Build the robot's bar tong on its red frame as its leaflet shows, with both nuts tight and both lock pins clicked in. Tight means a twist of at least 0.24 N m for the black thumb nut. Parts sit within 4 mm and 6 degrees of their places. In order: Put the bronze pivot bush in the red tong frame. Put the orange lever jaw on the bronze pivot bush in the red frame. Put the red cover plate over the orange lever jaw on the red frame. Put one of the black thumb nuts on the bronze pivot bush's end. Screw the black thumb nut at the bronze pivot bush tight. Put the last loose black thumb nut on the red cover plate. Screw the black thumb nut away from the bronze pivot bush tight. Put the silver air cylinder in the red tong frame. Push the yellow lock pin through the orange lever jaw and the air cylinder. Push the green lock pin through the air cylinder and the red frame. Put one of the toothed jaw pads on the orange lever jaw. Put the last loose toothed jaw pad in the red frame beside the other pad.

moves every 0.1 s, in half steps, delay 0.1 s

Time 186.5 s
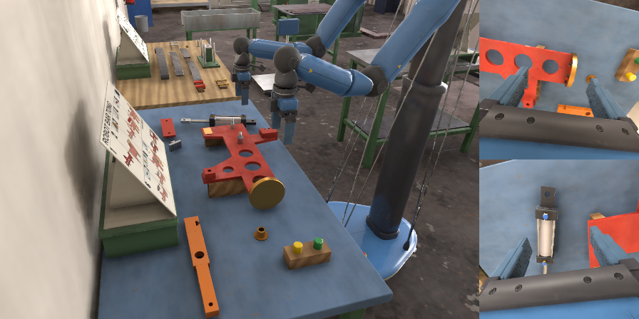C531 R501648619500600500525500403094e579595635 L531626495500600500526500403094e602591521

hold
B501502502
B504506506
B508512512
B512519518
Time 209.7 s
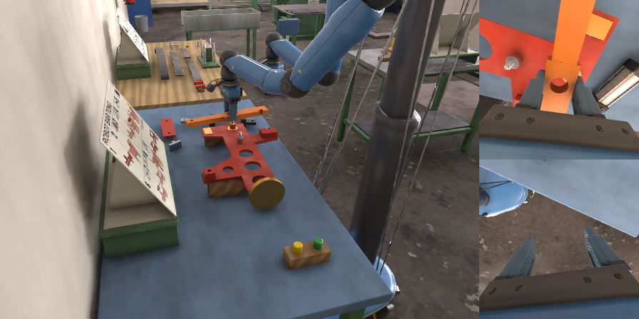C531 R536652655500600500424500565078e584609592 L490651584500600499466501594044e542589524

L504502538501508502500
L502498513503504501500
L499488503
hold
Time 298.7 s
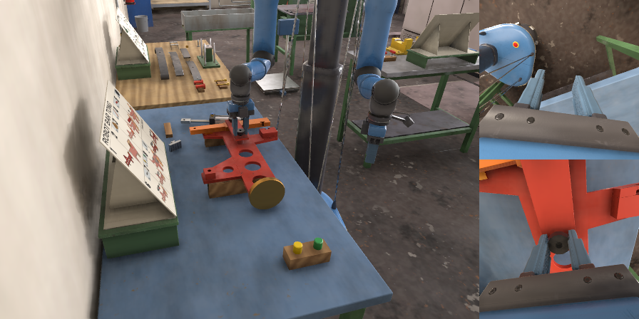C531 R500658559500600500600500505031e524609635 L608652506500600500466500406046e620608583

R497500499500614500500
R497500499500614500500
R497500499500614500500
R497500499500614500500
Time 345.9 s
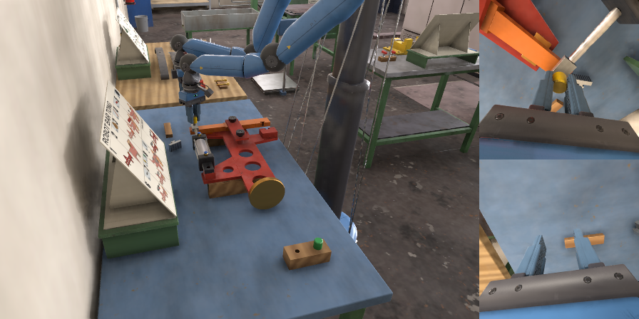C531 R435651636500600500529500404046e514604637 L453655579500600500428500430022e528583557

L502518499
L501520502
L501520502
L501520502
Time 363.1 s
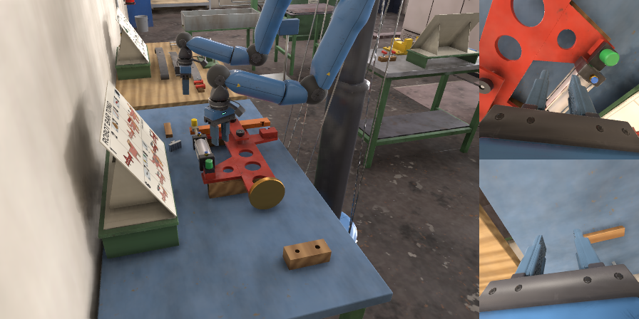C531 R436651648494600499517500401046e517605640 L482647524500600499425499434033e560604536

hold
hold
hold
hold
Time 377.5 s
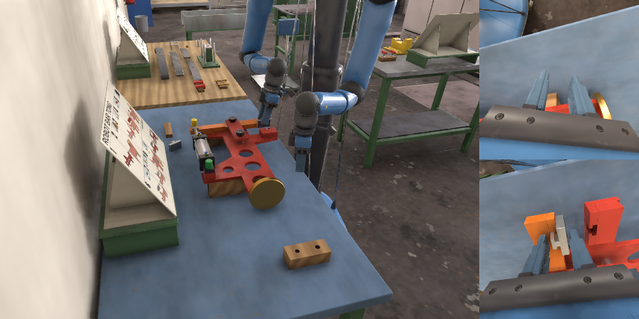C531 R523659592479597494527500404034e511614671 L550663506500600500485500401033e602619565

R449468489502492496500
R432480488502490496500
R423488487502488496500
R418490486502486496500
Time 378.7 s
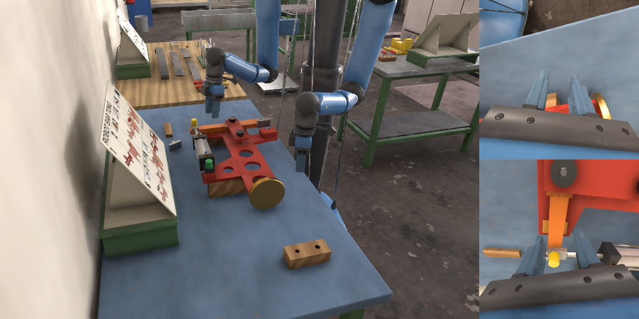C531 R464650582491599492555499417046e523623632 L550663506500600500485500401033e602619565

R397500480503484501500
R409506484506488498500
R432524488508490494500
R451546492508492490500
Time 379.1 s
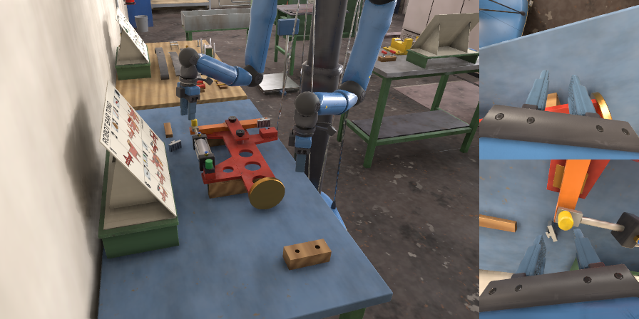C531 R443651578493600495564501423046e507621622 L550663506500600500485500401033e602619565

R457570493508492490500
R454586493505492494500
R465580495503494498500
R480560499
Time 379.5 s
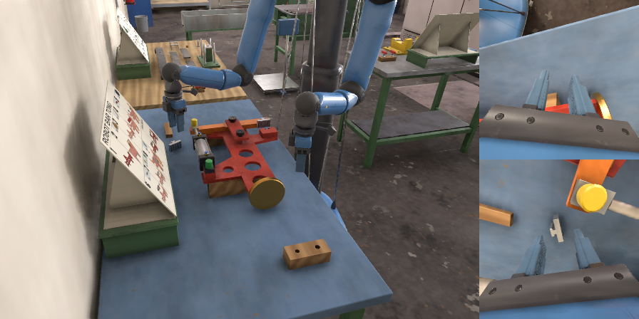C531 R433667576500600500569500427046e499619618 L550663506500600500485500401033e602619565

R492532498
R499510498
hold
hold
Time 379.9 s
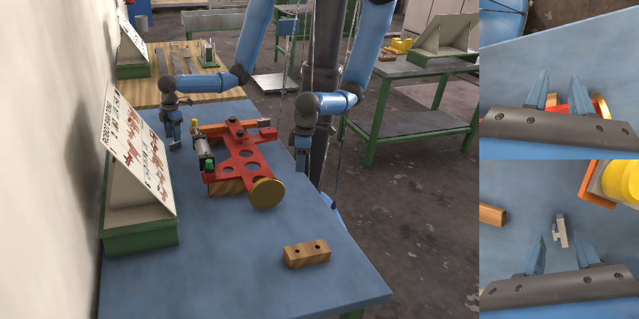C531 R431673576500600500569500428046e499619618 L550663506500600500485500401033e602619565

R500514500
R500528500500498500500
R500532500
R501530497500500500460
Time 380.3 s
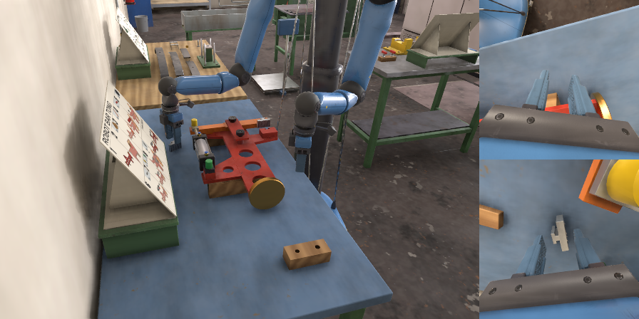C531 R431678576500600500570500428046e499619618 L550663506500600500485500401033e602619565

R502518499500500500460
R500506500498500501460
hold
hold
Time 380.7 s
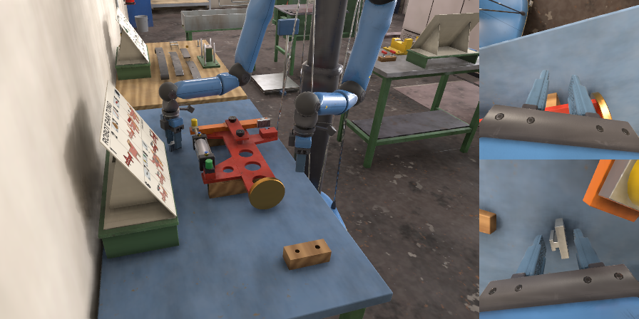C531 R431681576500600500570500428042e499619618 L550663506500600500485500401033e602619565

R500500500500500500465
hold
hold
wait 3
R503476501500498500500
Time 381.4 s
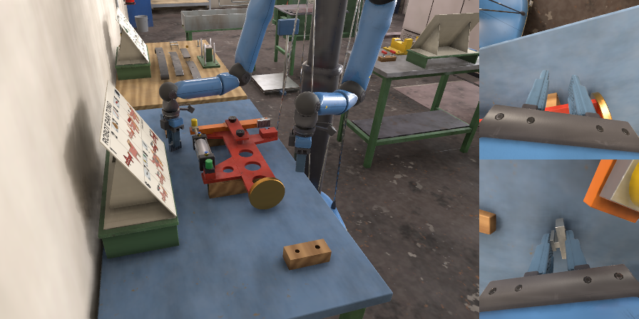C531 R431681576500600499570500428023e499619618 L550663506500600500485500401033e602619565

R510446500500494500500
R522412500498482504500
R534390501495472511500
R542386501493468512500
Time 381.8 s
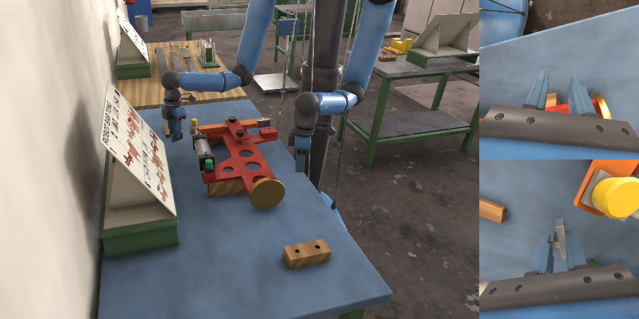C531 R435664576496600497578502438023e504621620 L550663506500600500485500401033e602619565

R543392500495468511500
R538418499496470512500
R536448500496468512500
R559474501498450511500
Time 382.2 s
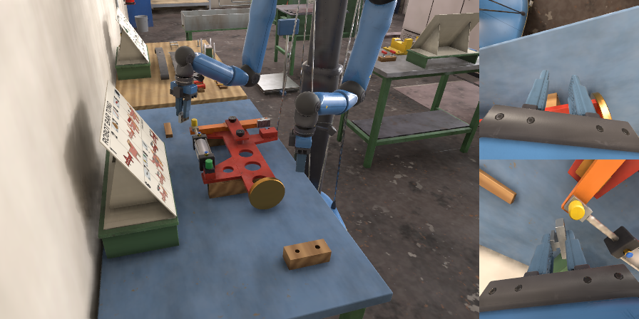C531 R444645576487599491591508458023e510622623 L550663506500600500485500401033e602619565

R589490503502430511500
R609498504506416508500
R622504505509408506500
R627508506511406505500
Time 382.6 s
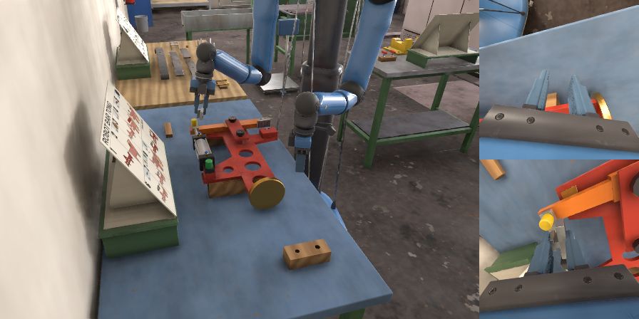C531 R467645577487598487597515519023e525623634 L550663506500600500485500401033e602619565

R627510506509406503500
R628508507508404502500
R630508506508404502500
R628512507510406500500
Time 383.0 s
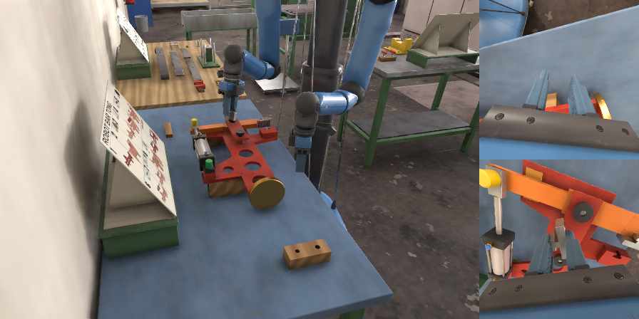C531 R496647578493599488558514580023e532621651 L550663506500600500485500401033e602619565

R624516508511406498500
R617518508511408498500
R607520507511418498500
R575528504511442498500
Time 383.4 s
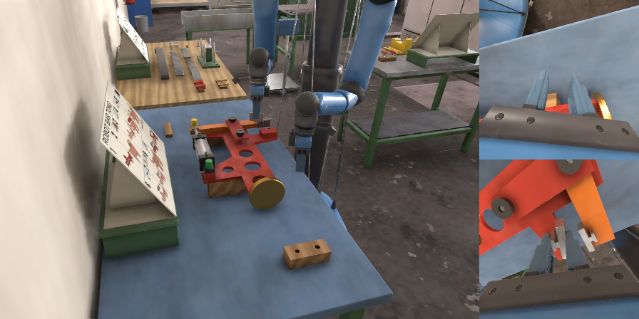C531 R521651580500600494494506600023e524620659 L550663506500600500485500401033e602619565

R543530502511468498500
R520518501506486498500
R507506500503496501500
hold
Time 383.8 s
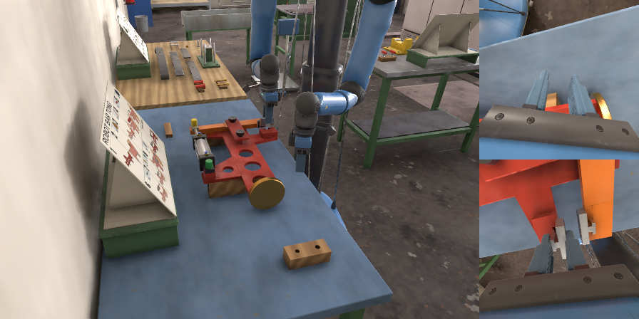C531 R527655580501600499478501598023e521620657 L550663506500600500485500401033e602619565

R500498500
R498498501
R497502502500494500500
R497508502502490499500
R497508502
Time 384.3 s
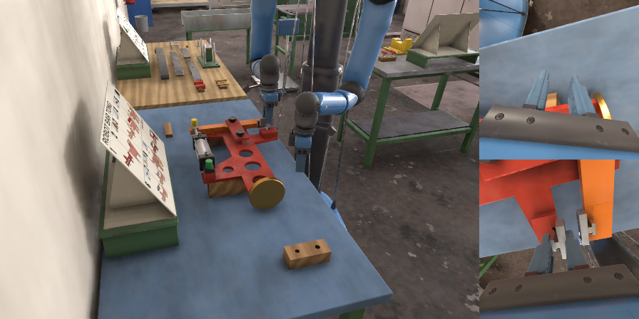C531 R527656581501600499475501597023e522620657 L550663506500600500485500401033e602619565

R498506501
R500508500
R500508500
R500504500
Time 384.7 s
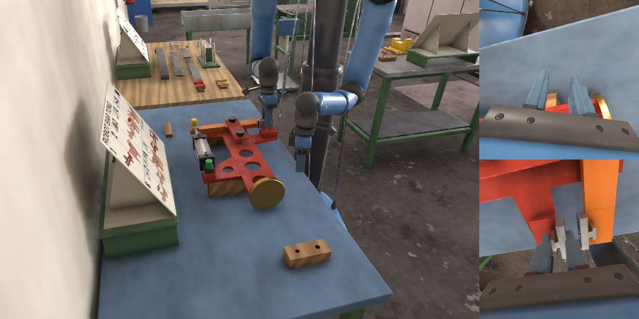C531 R527658581501600500474500597023e522620658 L550663506500600500485500401033e602619565

hold
hold
hold
hold
R500506500
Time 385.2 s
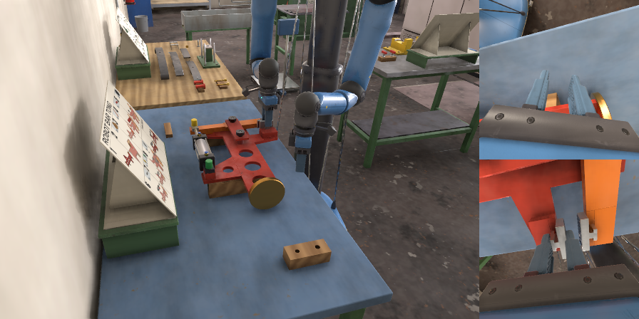C531 R527659581501600500474500597023e522620658 L550663506500600500485500401033e602619565

R500514500
R500514500
R500510500500500500514
R500504500500500500511
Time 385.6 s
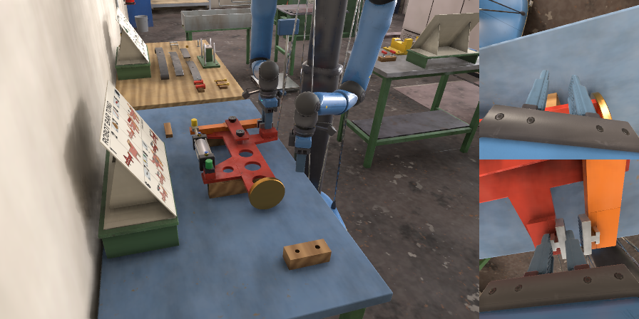C531 R527662581501600500474500597023e522620659 L550663506500600500485500401033e602619565

hold
hold
hold
hold
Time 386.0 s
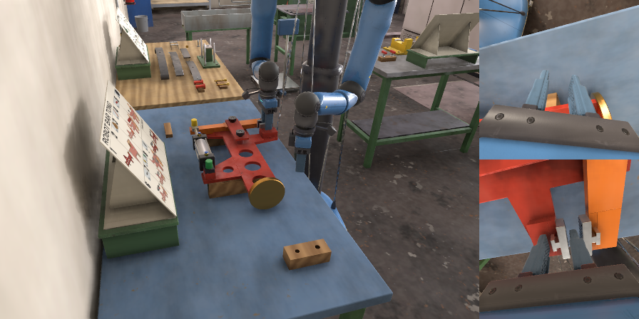C531 R527662581501600500474500597034e522620659 L550663506500600500485500401033e602619565

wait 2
R500482500 L518490505
R501466497497500499500 L537480509
R503464479494500499500 L561470512495500503500
R503468454491500501500 L581462515490500507500
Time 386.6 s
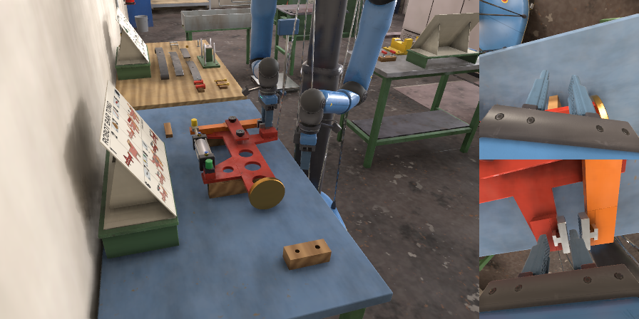C531 R527656579502600498474503597034e522620656 L558659508499600498485498401033e607621569

R504470425488500501500 L589456517490500507500
R507474403487500499500 L589456517489500505500
R506478395488500501500 L572466514491500504500
R504482398488500501500 L550476510492500503500
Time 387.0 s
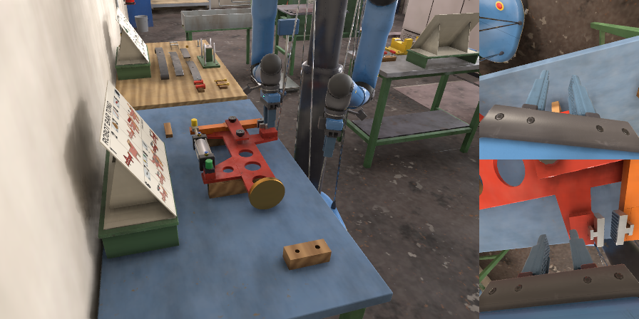C531 R528650559501599489474511596034e523623639 L577650512494599490485489402033e617623580

R500486422 L525488505
R500488450
R500492476 L500498500499500498500
R501498494
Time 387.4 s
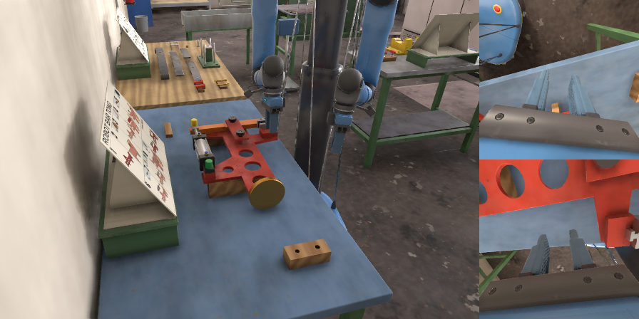C531 R528648546501599486474514596034e524623627 L580648512493599488485487402033e619623583

hold
hold
hold
hold
L499500498
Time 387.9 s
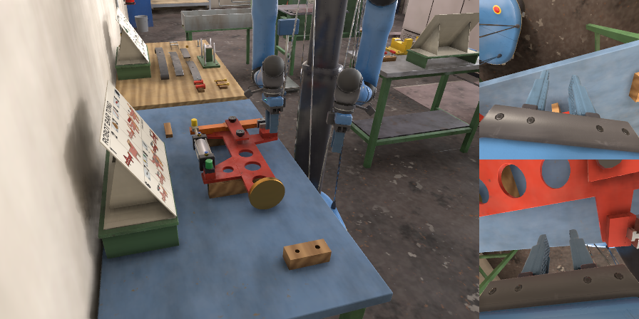C531 R528648547501599486474514596034e523623627 L580648512494599488485487402033e619623583

L501500497
hold
L500500500
hold
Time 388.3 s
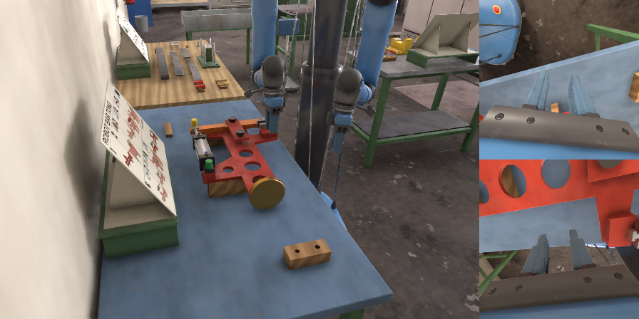C531 R528648546501599486474514596034e524623627 L580648512494599488485487402033e618623582

hold
hold
hold
hold
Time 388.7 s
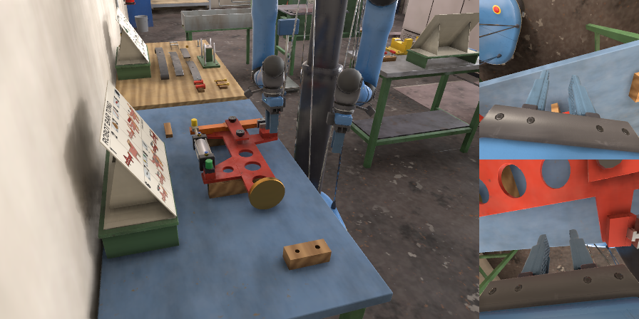C531 R528648546501599486474514596034e524623627 L580648512494599488485487402033e618623582

hold
hold
hold
hold
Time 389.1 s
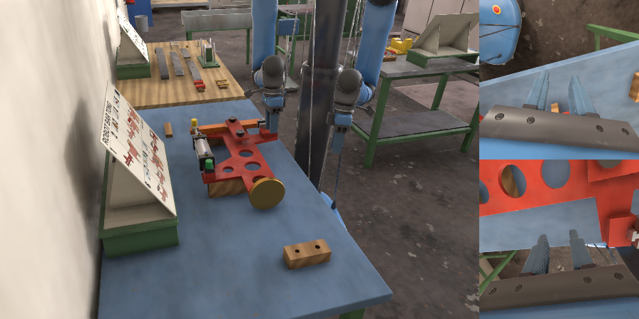C531 R528648547501599486474514596034e524623627 L580648512494599488485487402033e618623582

done
